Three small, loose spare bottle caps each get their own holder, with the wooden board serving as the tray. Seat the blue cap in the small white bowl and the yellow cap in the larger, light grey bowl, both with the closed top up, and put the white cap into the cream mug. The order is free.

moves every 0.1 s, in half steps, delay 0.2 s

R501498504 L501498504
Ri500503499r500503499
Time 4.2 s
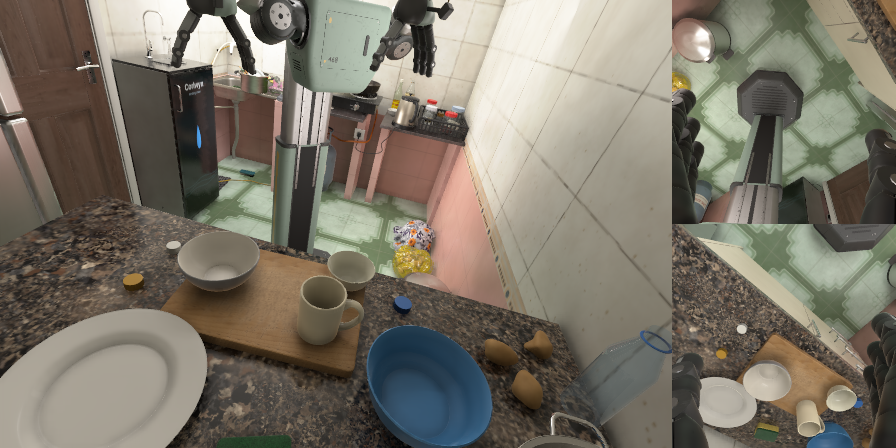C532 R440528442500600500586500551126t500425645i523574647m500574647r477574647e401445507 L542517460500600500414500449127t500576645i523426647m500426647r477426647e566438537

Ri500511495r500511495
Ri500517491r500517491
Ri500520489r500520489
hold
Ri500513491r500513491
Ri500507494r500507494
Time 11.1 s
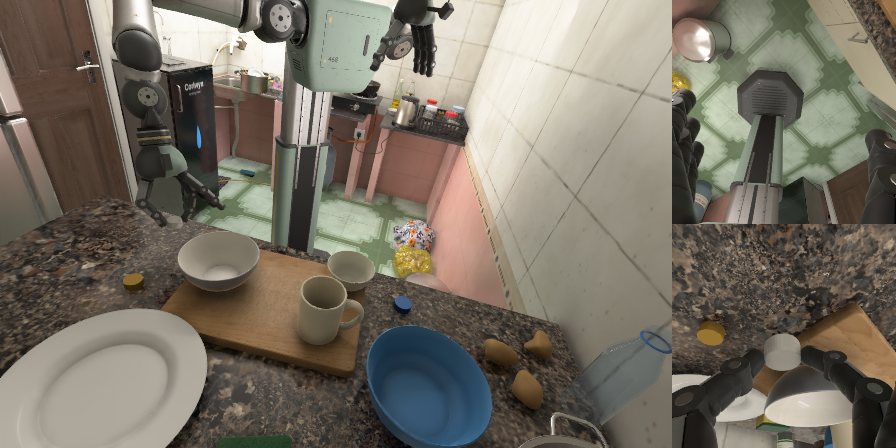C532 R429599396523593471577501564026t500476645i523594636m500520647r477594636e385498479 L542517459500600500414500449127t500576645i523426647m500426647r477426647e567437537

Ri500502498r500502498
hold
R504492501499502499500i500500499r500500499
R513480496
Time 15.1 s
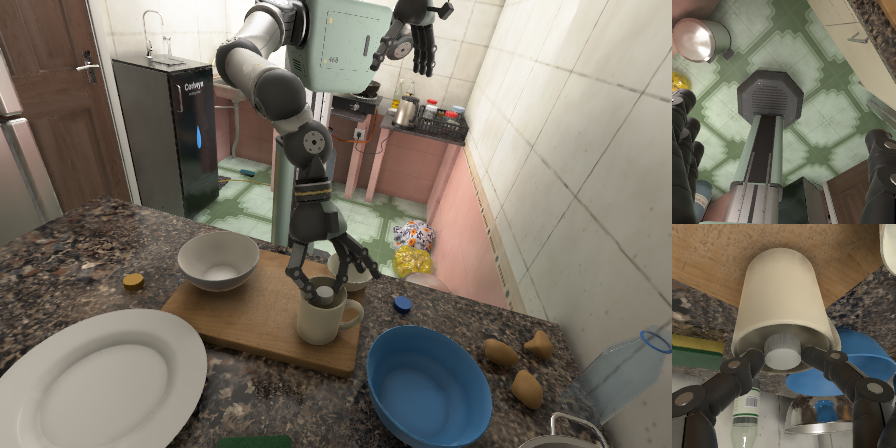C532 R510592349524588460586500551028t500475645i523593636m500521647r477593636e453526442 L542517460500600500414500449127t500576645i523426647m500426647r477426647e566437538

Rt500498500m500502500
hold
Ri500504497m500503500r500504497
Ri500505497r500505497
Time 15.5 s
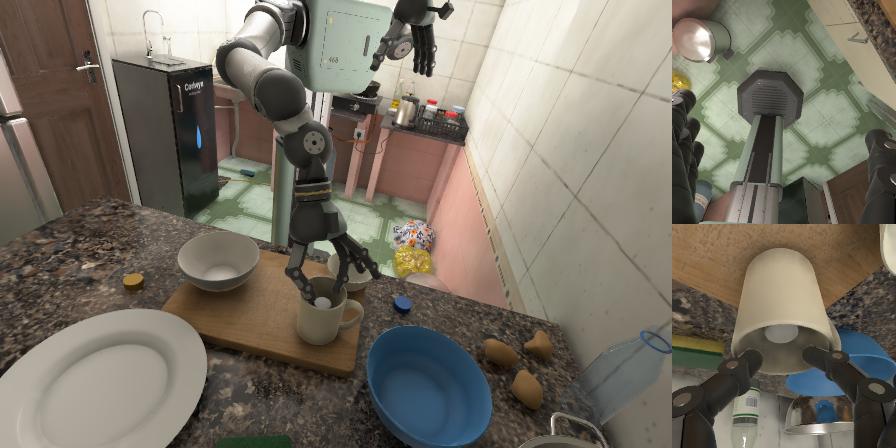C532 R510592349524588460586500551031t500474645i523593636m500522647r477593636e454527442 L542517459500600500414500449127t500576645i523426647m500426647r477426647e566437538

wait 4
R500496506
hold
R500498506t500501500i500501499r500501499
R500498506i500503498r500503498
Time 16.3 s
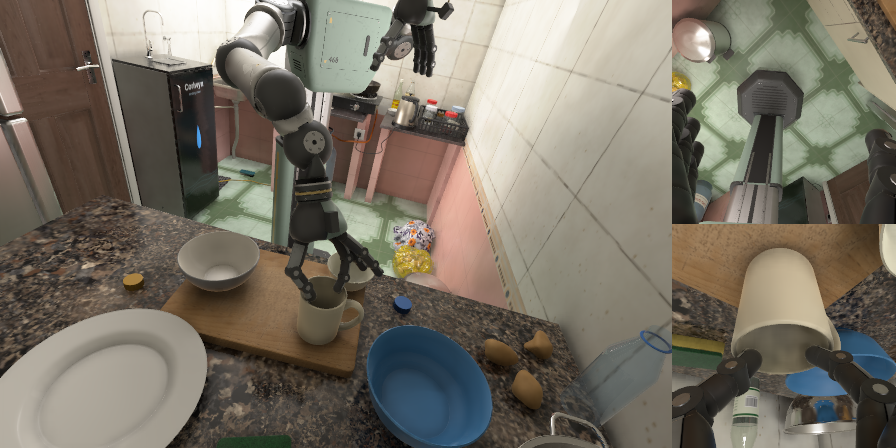C532 R510592349524588460586500551034t500473645i523598633m500525647r477598633e453527442 L542517459500600500414500449127t500576645i523426647m500426647r477426647e566437538

hold
Rt500499500i500502498r500502498
R501488507t500496500i500501499m500504500r500501499
R503474509t500492500m500509500
R519458517t500490500m500511500
R542450532i500501499m500508500r500501499
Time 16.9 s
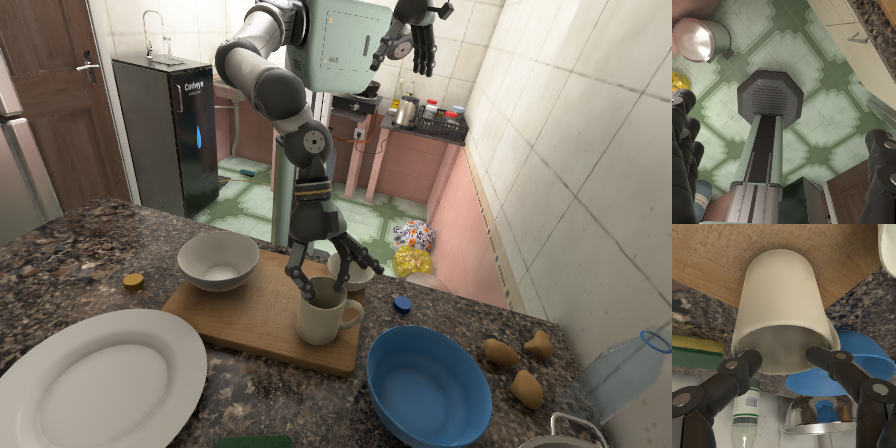C532 R510592350524588460586500551034t500473645i523600631m500525647r477600631e453526442 L542517459500600500414500449127t500576645i523426647m500426647r477426647e566437538

R566460548
R581482558m500501500
R587508558
R585520554
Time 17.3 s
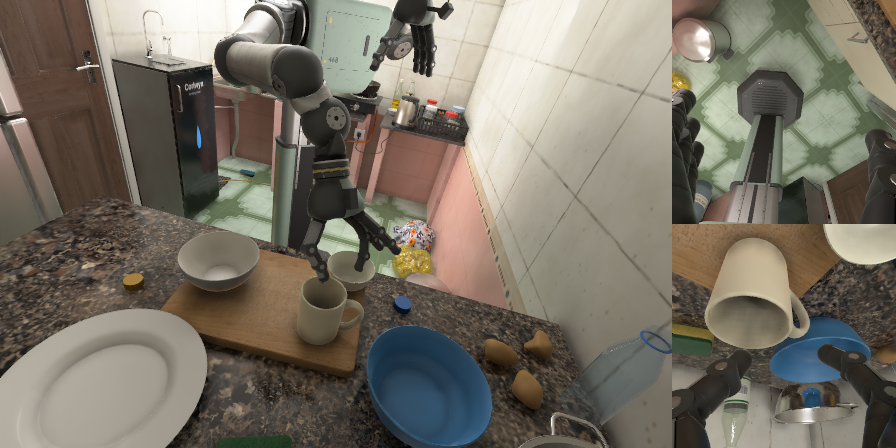C532 R518583355524588459586500551053t500465645i523602630m500535647r477602630e454525442 L542517459500600500414500449127t500576645i523426647m500426647r477426647e566437538

R582532554
R578540552
R575548550
R573556544
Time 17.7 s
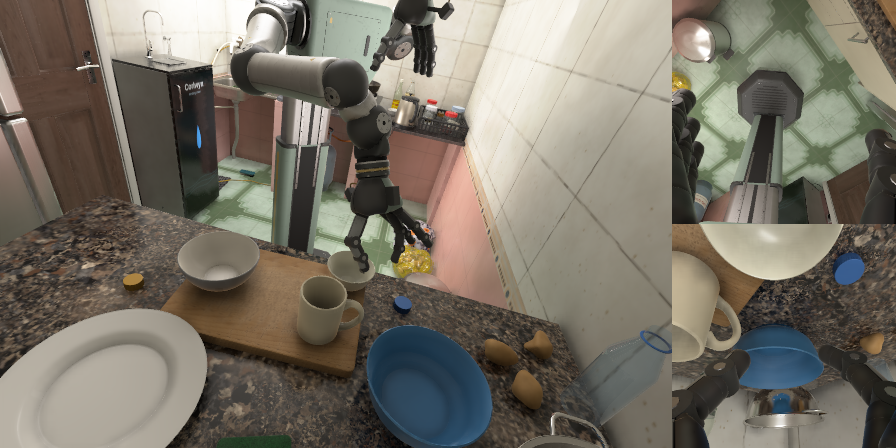C532 R534586365524588459586500551054t500464645i523602629m500535647r477602629e462529443 L542517459500600500414500449127t500576645i523426647m500426647r477426647e566437538

R562560532
R545558521
R527546510
R513530504
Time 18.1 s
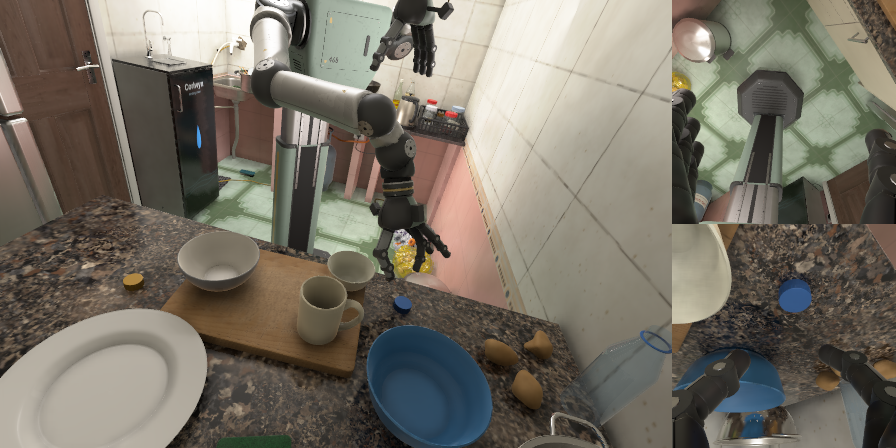C532 R551599375524588460586500551054t500464645i523602629m500535647r477602629e472535446 L542517460500600500414500449127t500576645i523426647m500426647r477426647e566437538

R503514503
hold
hold
R500496503
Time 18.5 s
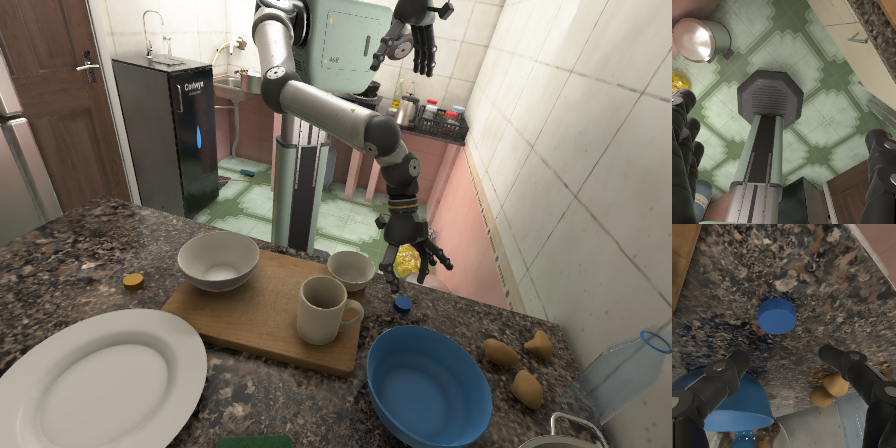C532 R555607376524588460586500551054t500464645i523602629m500535647r477602629e475538448 L542517459500600500414500449127t500576645i523426647m500426647r477426647e566437538

Rt500501500m500499500
R500502500
R500510497t500503500i500498502m500495499r500498502
R499522496t500502500i500501500m500498500r500501500
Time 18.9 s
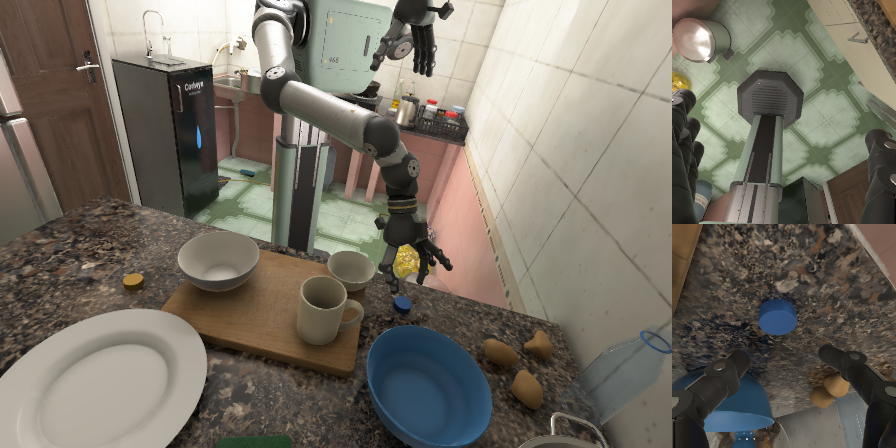C532 R555607376524588460586500551054t500464645i523602629m500535647r477602629e475538448 L542517460500600500414500449127t500576645i523426647m500426647r477426647e566437538

R499532499m500497500
R500536500t500503499i500497502m500496499r500497502
R499532501t500502500i500499500m500499500r500499500
R500524503t500501500i500502498r500502498
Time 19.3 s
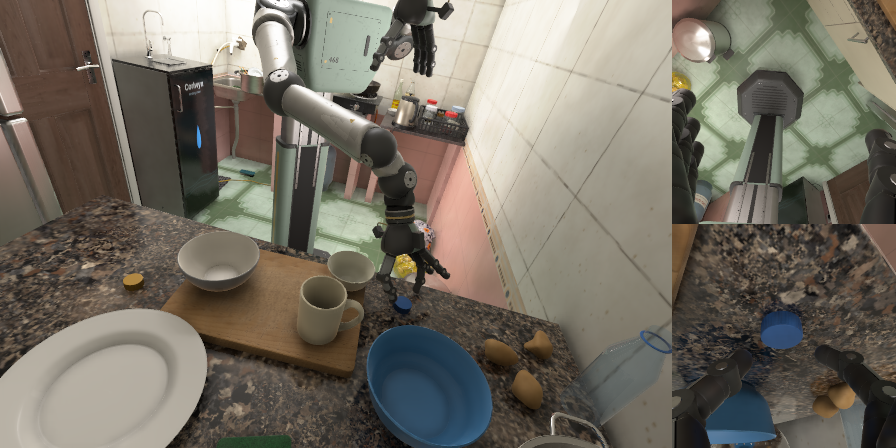C532 R555612374524588460586500551049t500465645i523603629m500532647r477603629e477539449 L542517459500600500414500449127t500576645i523426647m500426647r477426647e566438538

R499514504i500502498r500502498
R499506504i500505496r500505496
Ri500503498r500503498
hold
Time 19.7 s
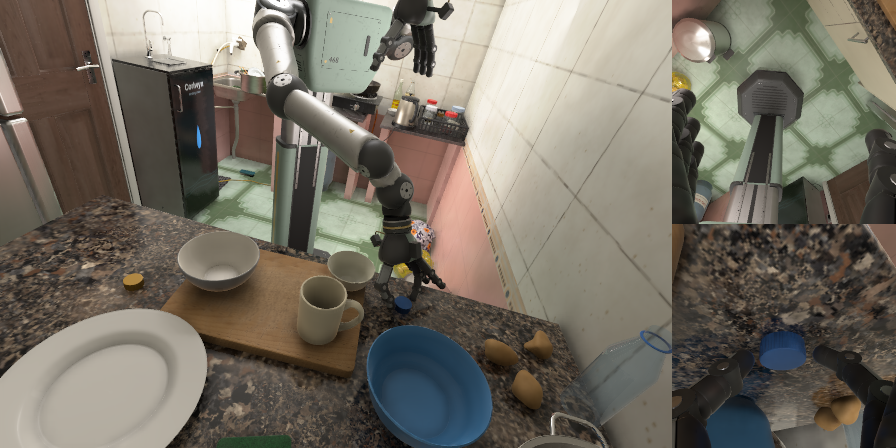C532 R555618374524588460586500551046t500467645i523598633m500531647r477598633e478541450 L542517459500600500414500449127t500576645i523426647m500426647r477426647e566437538

Rt500501500i500503497m500499500r500503497
Rt500504500m500496500
Rt500505500m500495500
Rt500505500m500495500
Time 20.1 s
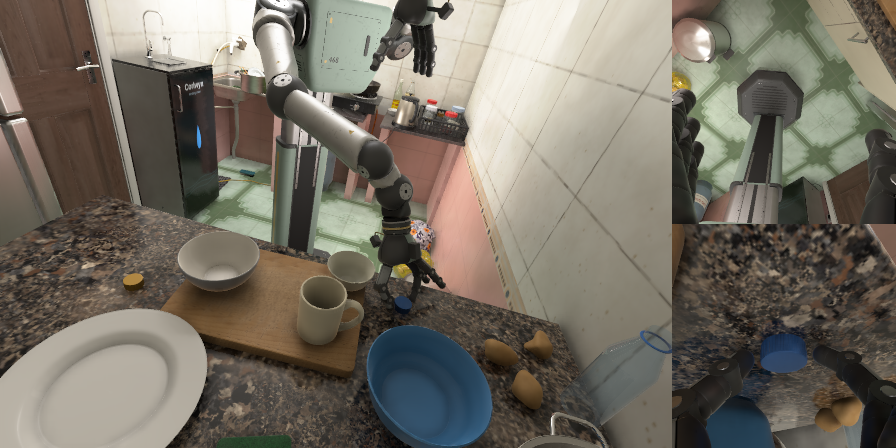C532 R555619374524588460586500551046t500467645i523601631m500531647r477601631e478541450 L542517459500600500414500449127t500576645i523426647m500426647r477426647e566437538

Rt500505500m500495500
Rt500505500m500495500
Rt500505500m500495500
Rt500502499i500499501m500496499r500499501
Ri500496504r500496504
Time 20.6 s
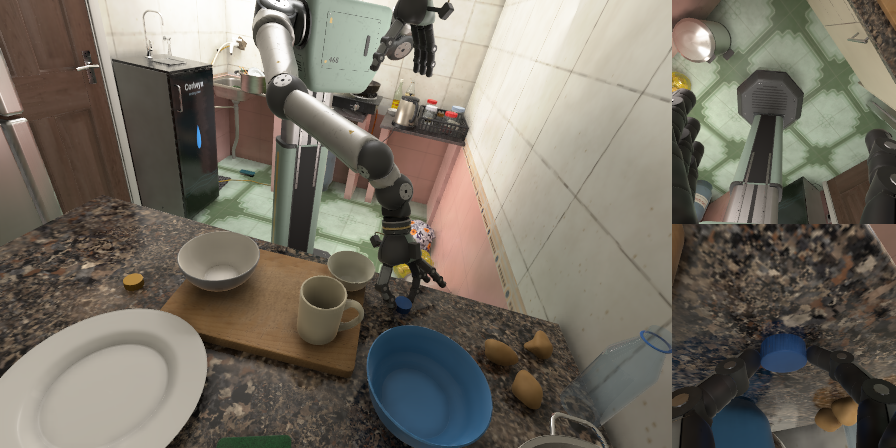C532 R555619374524588460586500551034t500473645i523603629m500525647r477603629e478541450 L542517459500600500414500449127t500576645i523426647m500426647r477426647e566438538

R501488504i500494505m500496498r500494505
R500474506i500494505r500494505
R494450506i500497502r500497502
R484428507t500503500i500497502r500497502
R470416509i500497502r500497502
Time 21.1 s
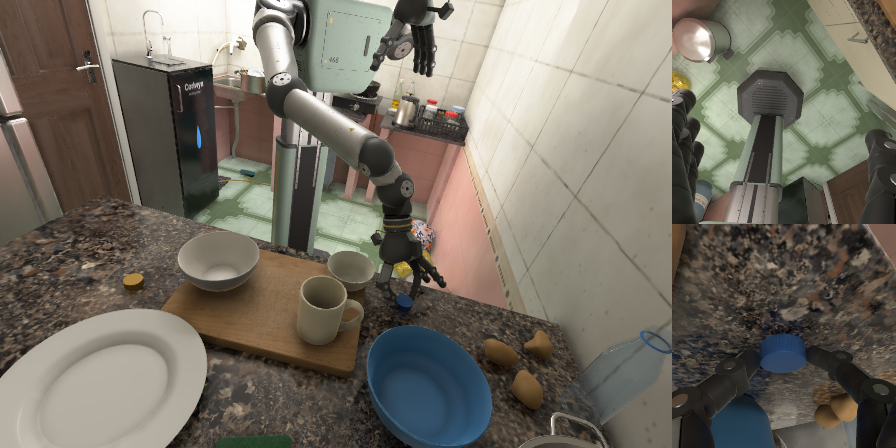C532 R555616374524588459586500551034t500472645i523597634m500524646r477597633e478541449 L542517459500600500414500449127t500576645i523426647m500426647r477426647e566438538

R454414513
R439422517
R430434520
R419450522e427486493
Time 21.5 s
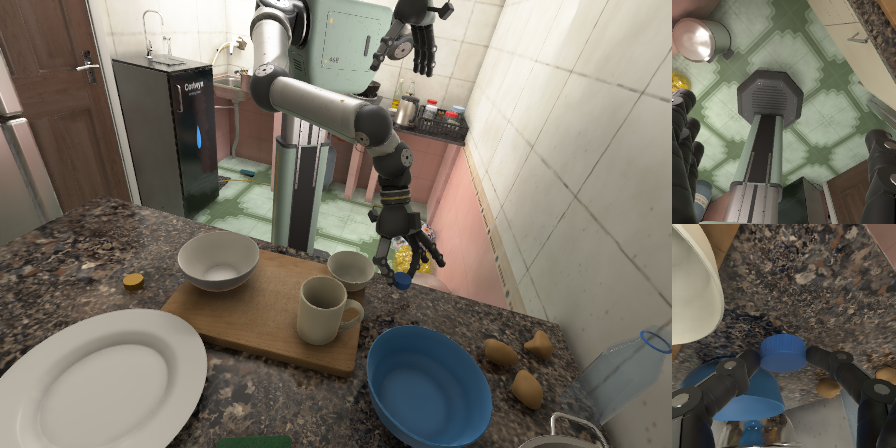C532 R549600375524588459586500551034t500473645i523594636m500524646r477594636e468537446 L542517459500600500414500449127t500576645i523426647m500426647r477426647e566438538

R415466524
R423496521
R442524517
R466534511
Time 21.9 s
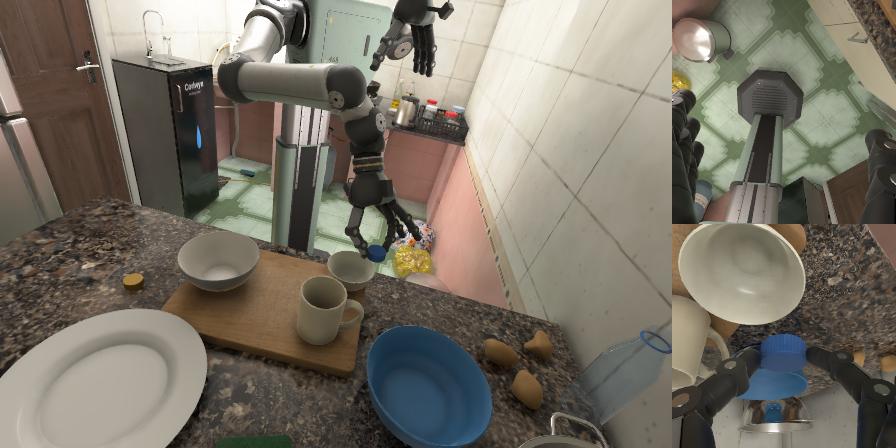C532 R532589379524588459586500551034t500473645i523594636m500524646r477594636e451535445 L542517459500600500414500449127t500576645i523426647m500426647r477426647e566437538

R487526507
R499514504
hold
hold
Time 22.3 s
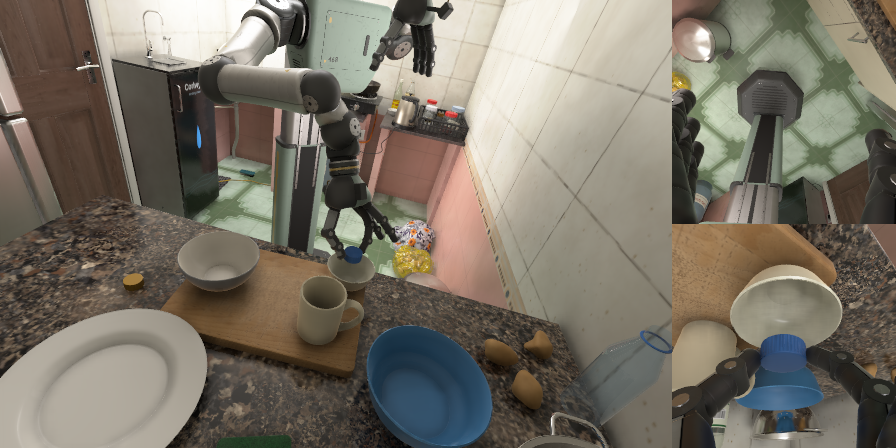C532 R523595381524588459586500551034t500473645i523594636m500524646r477594636e442538447 L542517459500600500414500449127t500576645i523426647m500426647r477426647e566437538

hold
R503508503
R506522500
R507534499
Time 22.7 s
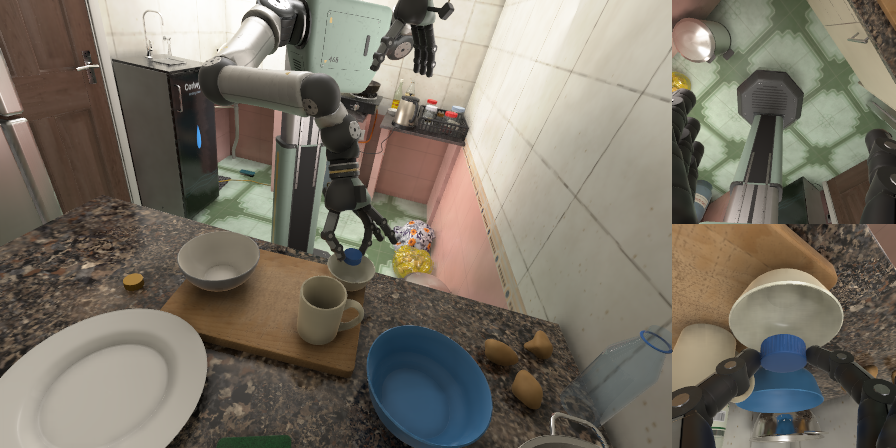C532 R523595381524588459586500551034t500473645i523594636m500524646r477594636e442538447 L542517460500600500414500449127t500576645i523426647m500426647r477426647e566437538

R504536501
R503528503
R500516503t500502499i500499501m500498500r500499501
R500508503t500501500i500499500m500499500r500499500
